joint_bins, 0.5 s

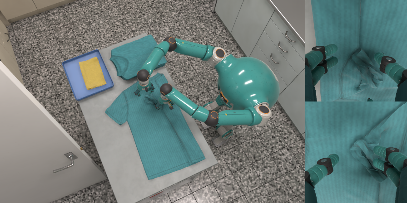R joints 130 68 -85 73 -75 97 37, 611 -270 92, 0 0 -100, -100 5 0, 55, tips 0 -37 145, 12 35 146, -12 35 146. L joints 137 16 -75 51 102 -99 -118, 541 -124 98, 0 0 -100, 100 -5 0, 59, tips 0 39 146, 12 -38 147, -12 -38 147. Torso joints 338. Base. Camera 936 476 1794, -18 -36 -92, -88 47 -1

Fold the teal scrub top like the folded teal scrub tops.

121 125 129 119 134 126 122 100 128 135 127 128 123 127 128 123 127 122 133 126 145 126 145 138 100 128 124 128 128 132 128 128 132 128 131 128 128 128
